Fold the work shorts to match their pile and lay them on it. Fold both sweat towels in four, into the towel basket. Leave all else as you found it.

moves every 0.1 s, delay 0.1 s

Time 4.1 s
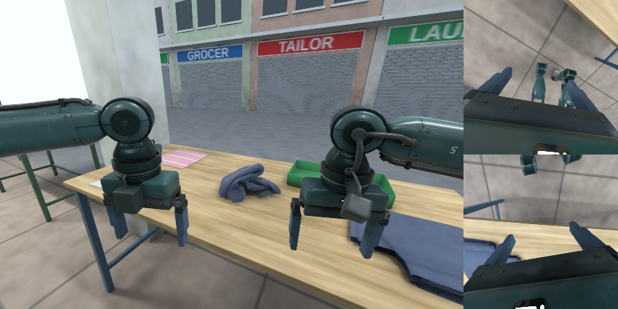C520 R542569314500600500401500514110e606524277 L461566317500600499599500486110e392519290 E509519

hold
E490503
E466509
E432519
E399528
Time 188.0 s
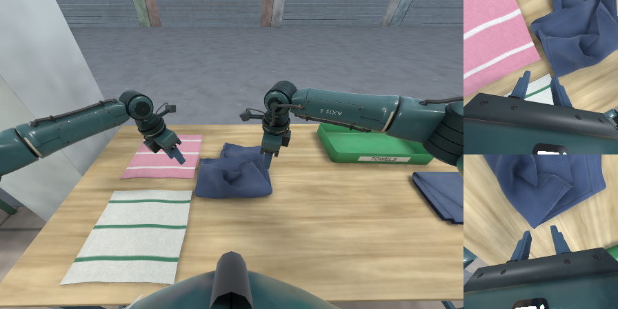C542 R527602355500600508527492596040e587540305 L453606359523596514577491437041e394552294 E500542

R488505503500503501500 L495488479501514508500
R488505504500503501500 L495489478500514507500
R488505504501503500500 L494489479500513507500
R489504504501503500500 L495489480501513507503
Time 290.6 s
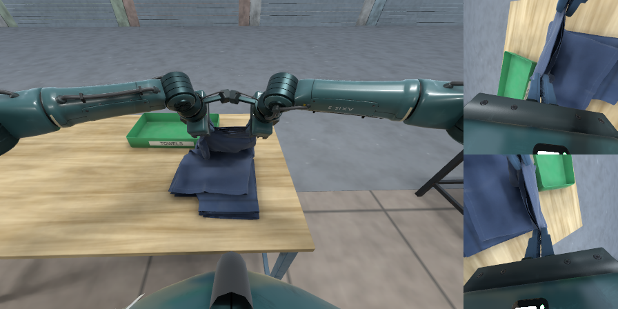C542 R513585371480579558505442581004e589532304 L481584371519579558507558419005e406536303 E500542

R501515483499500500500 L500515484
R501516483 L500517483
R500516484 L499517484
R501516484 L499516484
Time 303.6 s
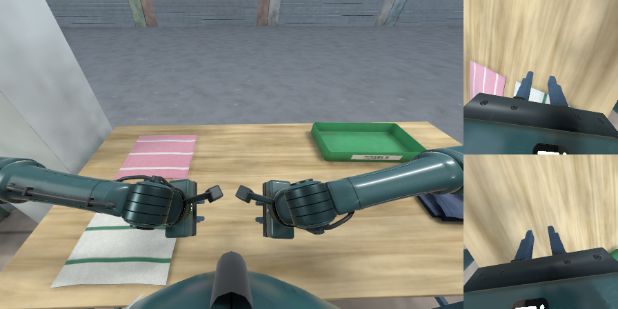C542 R517610315480586546504454589029e602547297 L477610315520586547505547412031e393551293 E500542

B504533500
B504533500
B503532500
B503531500
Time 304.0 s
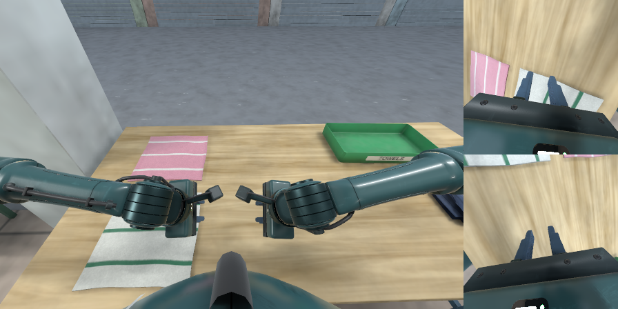C542 R517610315480586546504454589029e602547297 L477610315520586547505547412031e393551293 E500542

B503530500
B503529500
B503528500
B503527500
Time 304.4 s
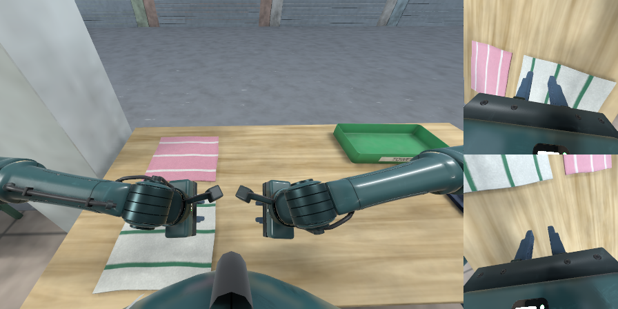C542 R517610315480586546504454589029e602547297 L477610315520586547505547412031e393551293 E500542

B503526499
B503525499
B503524500
B502522501
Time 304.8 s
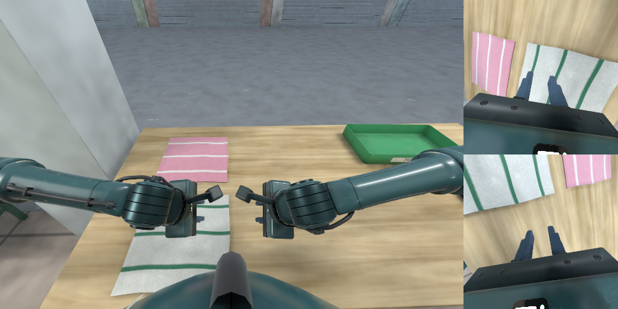C542 R517610315480586546504454589029e601547297 L477610315520586547505547412031e393551293 E500542

B502521500
B502520500
B502519500
B502518500
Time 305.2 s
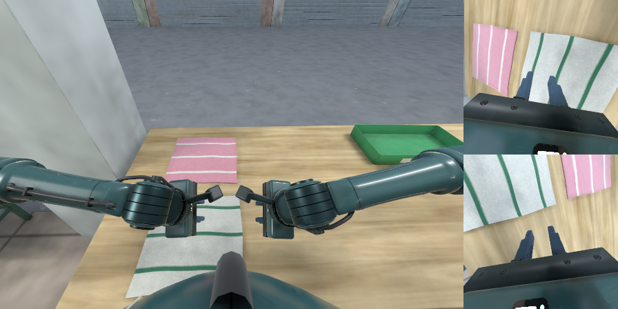C542 R517610316480586546504454589029e601547297 L477610315520586547505547412031e393551293 E500542

B502516500
B502515500
B501514500
B501512500
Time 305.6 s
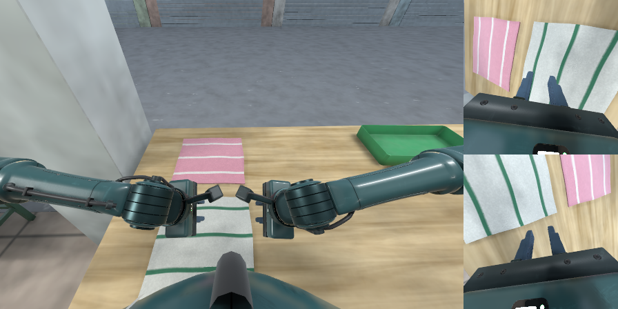C542 R517610315480586546504454589029e601547297 L477610315520586547505547412031e393551293 E500542

B501511500
B501510500
B501508500
B501507500
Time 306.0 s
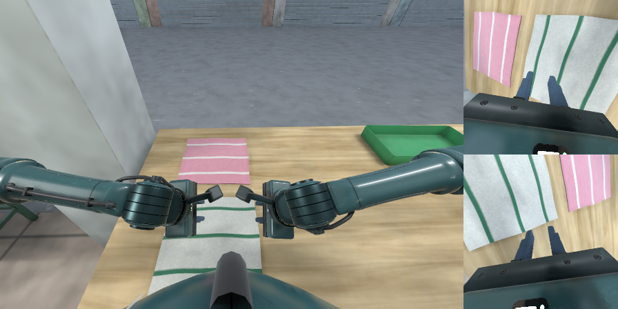C542 R517610315480586546504454589029e601547297 L477610315520586547505547412031e393551293 E500542

B501506500
B501504500
B500502500
hold
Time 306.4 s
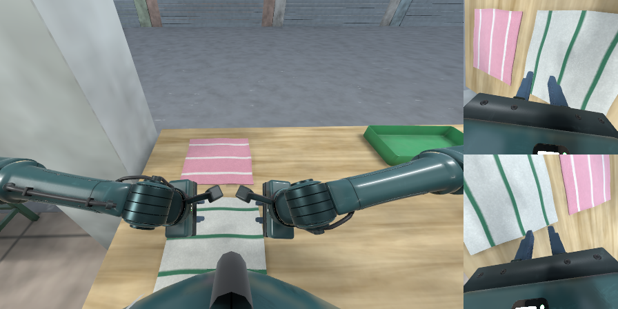C542 R517610315480586546504454589029e602547297 L478610315520586547505547412031e393551293 E500542

hold
hold
hold
R500497500 L500497500
R500490500e500491500 L500490500e500491500
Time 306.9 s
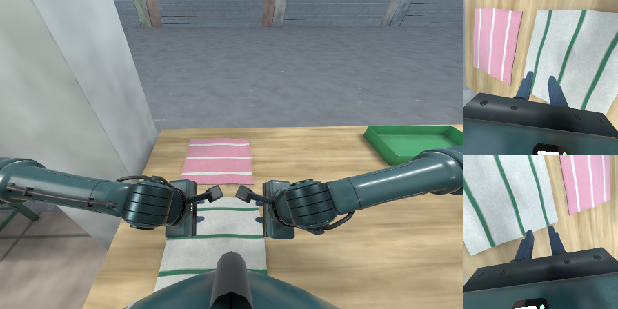C542 R517610315480586546504454589029e601547297 L477610315520586547505547412031e393551293 E500542

R500483500e500483500 L500483500e500483500
R500479500e500479500 L500479500e500479500
R500483500e500482500 L500483500e500481500
R500491500e501489500 L500491500
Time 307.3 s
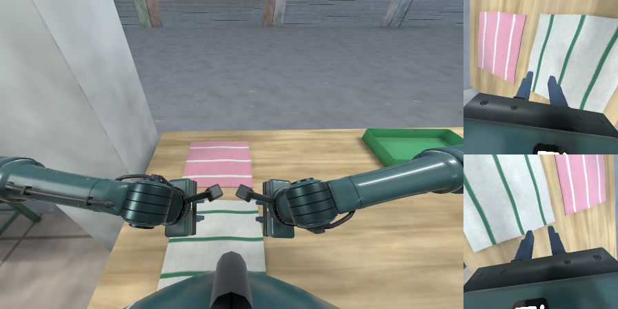C542 R517609316480586546504454589029e602546297 L477609315520586547505547412031e393550293 E500542

hold
R500500500
hold
hold
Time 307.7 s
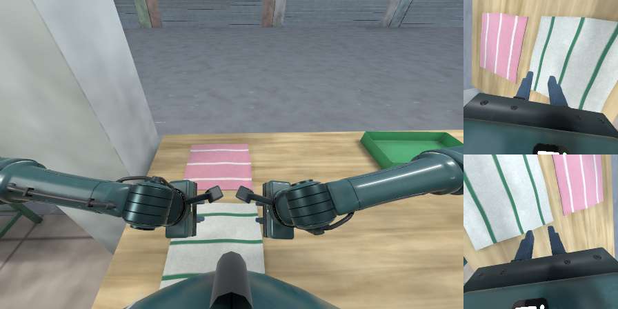C542 R517610315480587546504454589029e601547297 L477610315520586547505547412031e393551293 E500542

R499503494498500499500 L497503494498500501500
R498507487496500498504 L493507487496500502503
R496512479494500497500 L488512479494500503500
R495516473492501496500 L486515474492500504505
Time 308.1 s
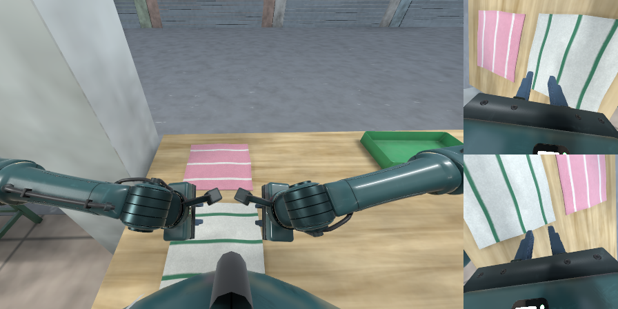C542 R517611313481588544504456590033e600547298 L476611313519588544505544410031e392551293 E500542

R495517470491501495500 L485517472491500505500
R495517471491500495505 L484517472491500505500
R495517471491500496500 L484517471491500505500
R495517471491500496500e481511507 L485517471491500505504
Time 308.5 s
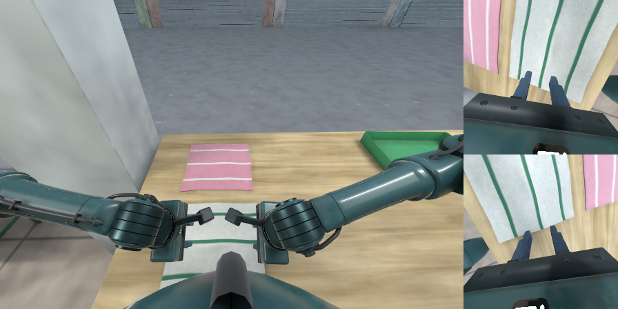C542 R515618301487594533502467594038e593552301 L470618301513593533502533406036e389553290 E500542

R496518472492501495500 L487519472491500504500
R496520474492500495500 L489520473491500504500
R496523476492500496500 L492523474492500504500
R498525478493500497503 L495525476493500504500e507513502
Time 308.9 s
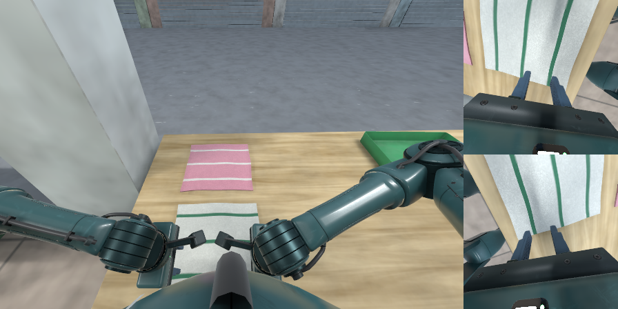C542 R513626289493598521500479598038e585558304 L464626289507598521501521402040e388557287 E500542

R498526478493500497500 L497527477493500504500
R498525481493500497500 L498526479493500503500
R498521484494500497500 L499521482494500503500
R499515488496500498500 L499515487496500502500
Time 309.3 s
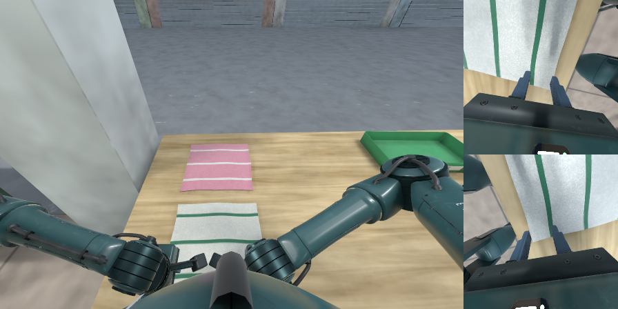C542 R512637280498599511500489599041e580567303 L463637279502599511500511401040e391564288 E500542

R499508494 L499508493
R500503498
hold
R500500500
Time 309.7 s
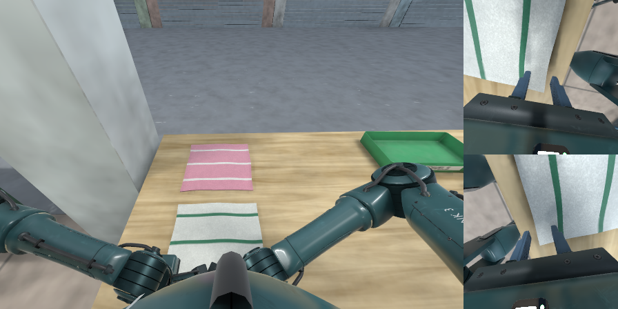C542 R511641277500600507500493600041e578570302 L462641276500600507500507400040e392567287 E500542

hold
R499502501 L500502500
R500504502 L500504500
R500505502 L501506501
R500504502 L501505501499499500500
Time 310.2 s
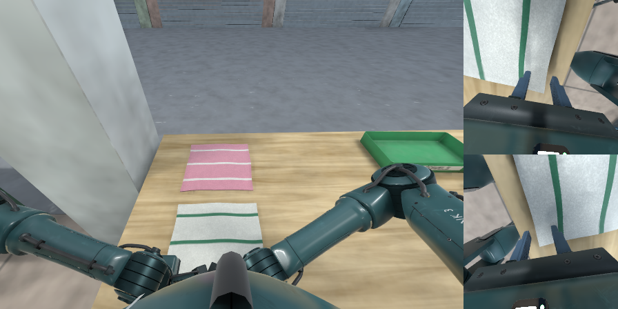C542 R511642278500600507500493600041e578570302 L462642276500600507500507400040e392567287 E500542

R500504501 L500505500
R500505501500501500500 L500505500
R500505501 L500505500
R500505500 L500505500
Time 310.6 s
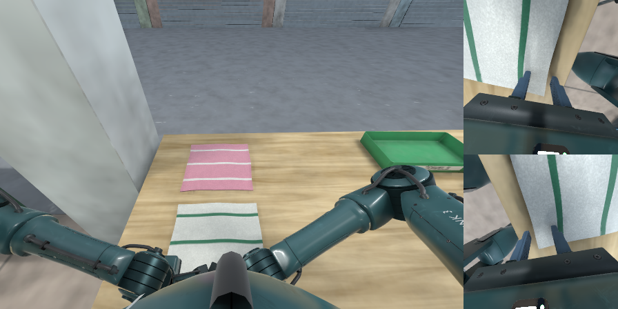C542 R511644278500600507500493600041e579571302 L463644276500600506500506400040e392568287 E500542

R500505500 L500505500
R500505500 L500505500
R500505500 L500505500
R500499500 L500500500
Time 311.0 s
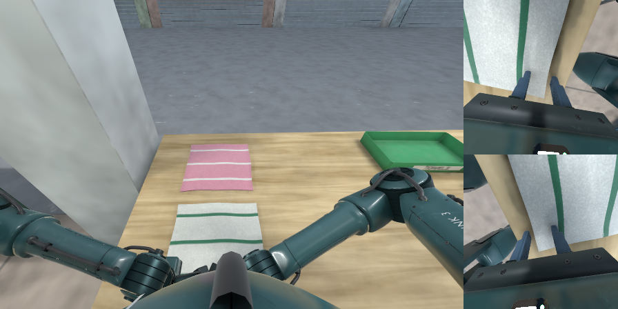C542 R511646278500600507500493600041e578572301 L463645276500600506500506400040e392569287 E500542

hold
hold
hold
hold
hold
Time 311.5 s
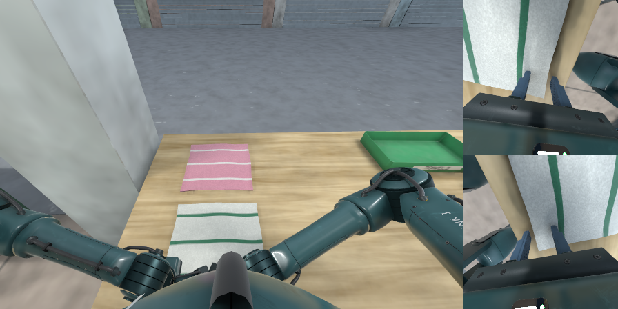C542 R511645278500600507501493600041e579572301 L463645276500600507500507400040e392569287 E500542

hold
R500501500 L500501500
hold
R500502500 L500502500
R500502500499500500494 L500502500500500500496
R500502500
